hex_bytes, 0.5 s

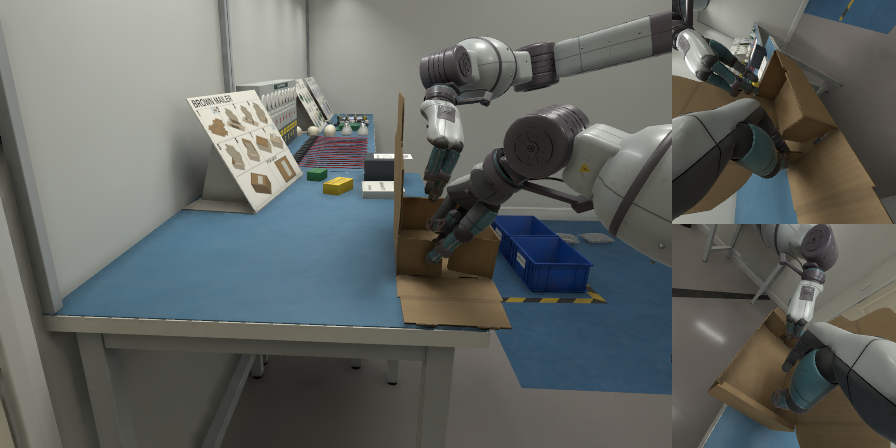R 189 228 874, -20 98 2, -9 0 -100, 21, tips 21 29 154, 22 87 155, 9 54 92. L 161 286 690, -53 85 -2, 5 1 -100, 0, tips 19 -50 152, 25 -66 154, 9 -56 78. Base. Camera 332, 0 32 95, 100 0 0

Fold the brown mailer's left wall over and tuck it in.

897973AEB7FA7B7806BEA7FD7BD8037F48457FF8008008007FB8027C8800800800FFA7C79648987C16B688F800800800800800800
